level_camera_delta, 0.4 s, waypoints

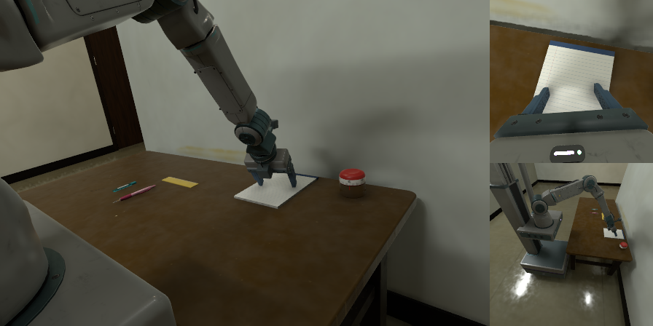R 47 329 806, 21 84 50, 92 0 -40, 88. Camera 807, -4 31 95, 99 13 0

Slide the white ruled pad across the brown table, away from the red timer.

R471508438497500501501
